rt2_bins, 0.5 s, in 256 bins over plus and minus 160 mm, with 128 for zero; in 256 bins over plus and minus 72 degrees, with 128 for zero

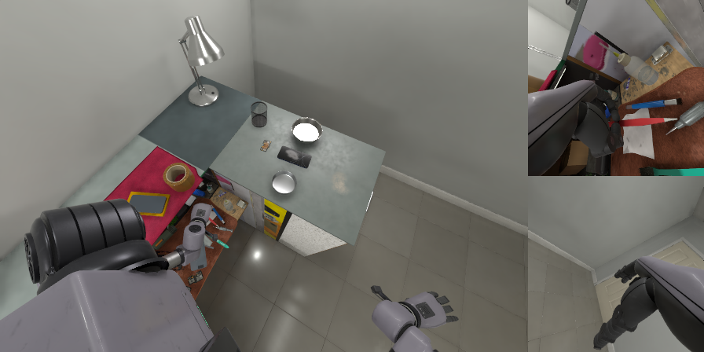R 534 -364 217, 26 -48 -84, 89 -21 40, 96, tips 15 -12 123, 26 105 124, 5 106 125, -16 106 122, -40 102 103. L 126 412 65, -16 32 -93, -77 -63 -8, 0, tips 15 -36 108, 21 -52 109, 5 -44 67, -12 -42 59, -28 -39 54. Base. Camera 199 48 967, 28 34 -90, 78 -63 0

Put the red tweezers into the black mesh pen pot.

0 128 128 128 128 128 128 0 128 128 128 128 128 128 128 128 128 128 128 128 128 128 128 137 110 163 133 140 126 255 128 128 128 128 128 128 128 128 128 128 128 128 128 128 128 128 128 128
